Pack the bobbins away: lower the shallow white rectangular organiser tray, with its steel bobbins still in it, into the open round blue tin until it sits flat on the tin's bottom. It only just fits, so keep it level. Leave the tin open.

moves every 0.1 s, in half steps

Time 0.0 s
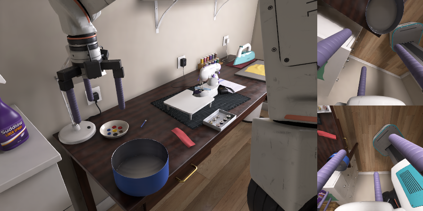C529 R587556376500600500600500501116e682493350 L456570372500600500600500501116e538474328

R502498499 L502498499
R509498498 L512500503500502500500
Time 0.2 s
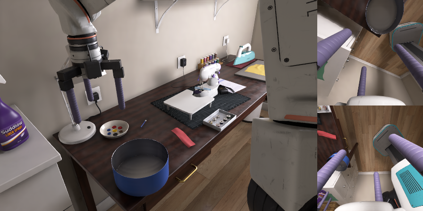C529 R587556376500600500600500501116e682493350 L456571372500600500600500500116e537474328

R519498498 L529504509500504500500
R533498498 L551510520500508500500
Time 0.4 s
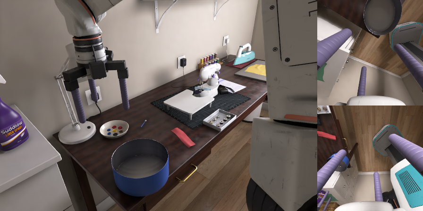C529 R589556376500600500600500501116e684493350 L459572374500600500600500498116e539474328

R550498497 L569514528500510500491
R560498500 L582518538502512500500e551508510
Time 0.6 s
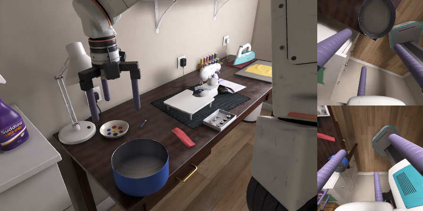C529 R595556376500600500600500501116e688494348 L468574378500600500600500494108e544474328

R566500499 L591522542502514500481
R564500499 L592524546500514500500
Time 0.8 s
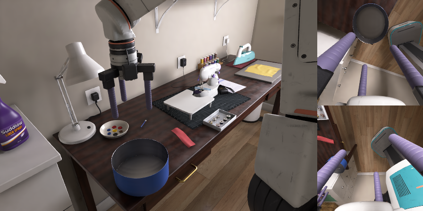C529 R603556376500600500600500501116e695495346 L478577383500600500599500488096e550475329

R560498498 L590522546500514500489
R548498499 L588524547500516500500e542516512
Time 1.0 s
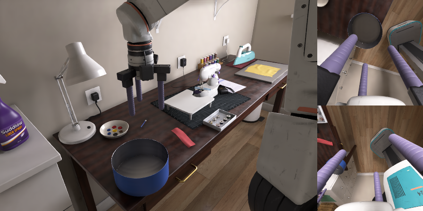C529 R609556376500600500600500501116e700496343 L488579388499600500598501483085e556476329

R533498498 L587524549500516498489e534514512
R517498498 L584524553500514498500e508502502
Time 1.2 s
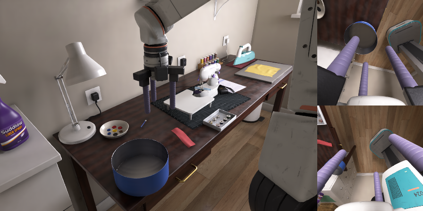C529 R612556376500600500600500501116e704497342 L498582394499600499597501477075e560478330

R505498497 L584524554500514498489e492496498
L582524554502514499500e482496500
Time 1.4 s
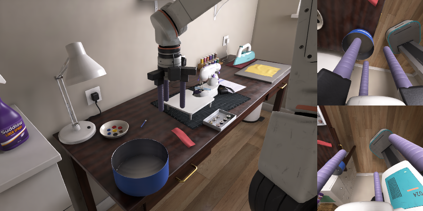C529 R612556376500600500600500501116e704497341 L508585400499600499596500471064e560477329

L581524556502514499489e480500508
L583522558500516498500e485508519
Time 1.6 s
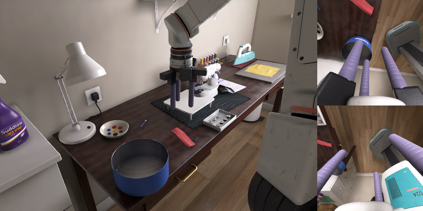C529 R612556376500600500600500501116e704497341 L517588407500600500594500466053e558477330

L582524560500516500488e485514527
L580524562502514500500e488518534
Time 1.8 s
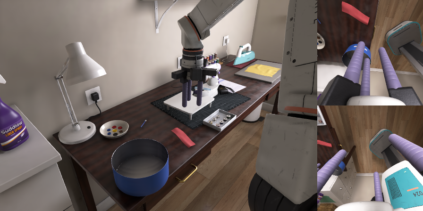C529 R612556376500600500600500501116e704497341 L526591414499600499592501460041e557479333

L578524561502514499489e487522538
L576522563502514499500e496530544
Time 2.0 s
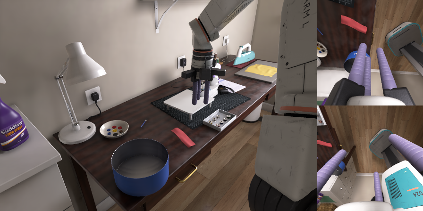C529 R612556376500600500600500501116e704497341 L535594421499600499590500455031e556481336

L575524565500514498491e495536548
R500498498 L577524565500516498500e494540552
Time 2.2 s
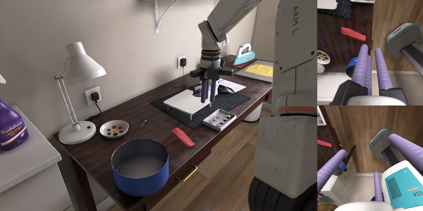C529 R612556376500600500600500501116e704497341 L544597428500600499587500450022e556484341

L575524565502516499500e504546552
L573526564502514500500e511552552
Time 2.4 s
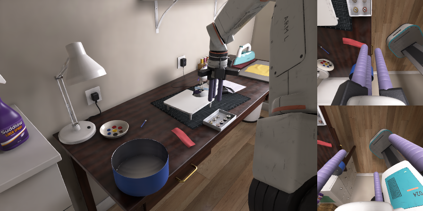C529 R612556376500600500600500501116e704497341 L552600436500600499584500445022e557489347

L573528564502514500500e501558556
L572536562502514499500e501564556
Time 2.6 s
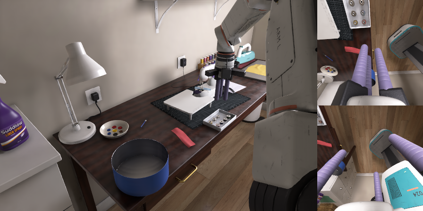C529 R613556376500600500600500501116e704497341 L561603443499600499581500441022e557495353

L568546559502514499500
L561558553502516500500
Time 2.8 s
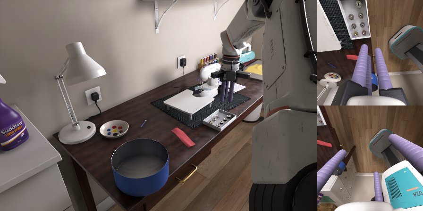C529 R612556376500600500600500501116e704497341 L568609450499600499577500436022e559503358

L557570548502516500500
L545576537502512499500
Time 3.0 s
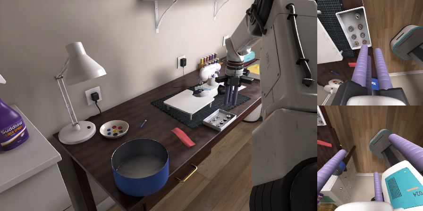C529 R613556376500600500600500501116e704497341 L574617455499600499573500432022e561512364

L533578526502508499500e497578538
L521564515502506499500e493564529
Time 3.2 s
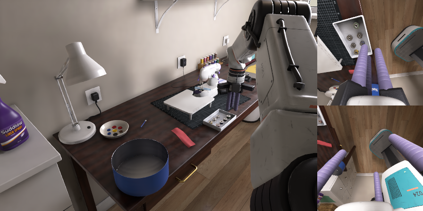C529 R613556376500600500600500501116e704496341 L578626457500600499571500430022e561521368

L508546508e498546518
L501526502
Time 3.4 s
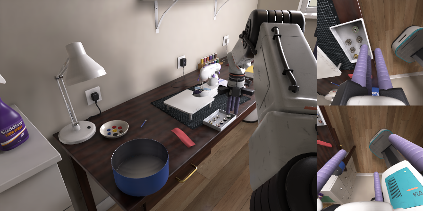C529 R612556376500600500600500501116e704497341 L579630458500600499571500430022e561525370

L500508498
hold
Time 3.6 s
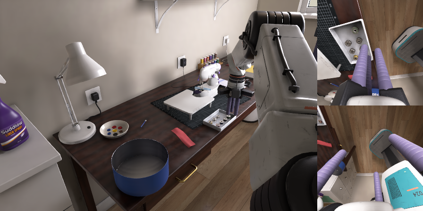C529 R613556376500600500600500501116e704496341 L579631458500600500571500430022e561526370

hold
hold
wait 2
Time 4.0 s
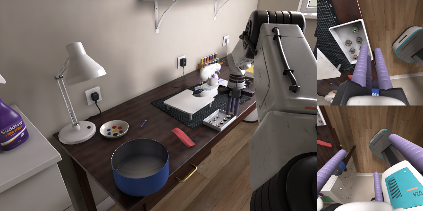C529 R613556376500600500600500501116e704496341 L579631458500600500571500430022e561526370

R497498497 L497496495
hold
